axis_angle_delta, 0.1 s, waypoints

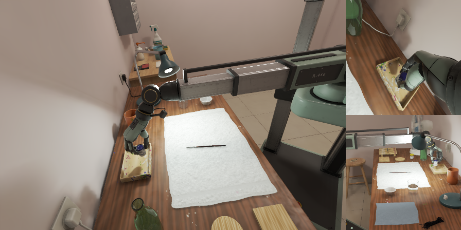R 684 -543 81, -1 -1 -100, 96 -26 -1, 25, tips 15 26 124, 21 65 126, 3 66 125, -12 60 122. Camera 914 -93 567, -57 -58 -58, -63 77 -14

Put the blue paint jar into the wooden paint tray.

position: 3.2 -1.3 -0.2; rotation: 0.68 -0.49 0.55 1.0; gripper: 1.0; thumb: 0.1 1.4 -0.3; index: -0.1 -0.8 -0.2; middle: 0.0 -0.5 -0.2; ring: 0.0 0.1 0.0
